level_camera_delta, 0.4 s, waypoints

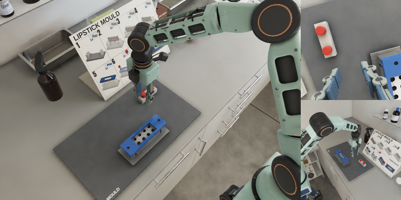R -23 765 567, 0 100 -1, 72 -1 -70, 42. Base. Camera 1785, 0 81 58, 100 0 0

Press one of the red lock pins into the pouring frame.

R498517557501500500500
